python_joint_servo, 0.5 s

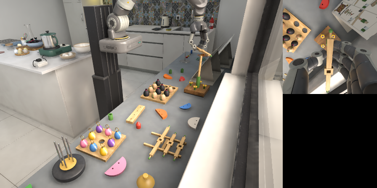R joints 3 33 40 105 -45 57 -4, 550 253 1127, 8 1 -100, 77 63 7, 10, tips 0 -19 176, 30 15 178, 0 15 178, -30 15 178. Torso joints 922. Base. Camera 840 -1044 1451, -45 76 -48, 87 49 -3
arm.servo_j([0.058, 0.571, 0.696, 1.827, -0.785, 0.991, -0.062])
arm.gripper.move(0.010)
arm.move_thumb(0.000, -0.019, 0.176)
arm.move_index(0.030, 0.015, 0.178)
arm.move_middle(0.000, 0.015, 0.178)
arm.move_ring(-0.030, 0.015, 0.178)
torso.move(0.922)
base.move(0.000, 0.000, 0.000)

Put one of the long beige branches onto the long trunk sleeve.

arm.servo_j([0.043, 0.579, 0.692, 1.820, -0.790, 0.988, -0.049])
arm.gripper.move(0.000)
arm.move_thumb(0.000, -0.006, 0.171)
arm.move_index(0.030, 0.010, 0.176)
arm.move_middle(0.000, 0.007, 0.175)
arm.move_ring(-0.030, 0.009, 0.176)
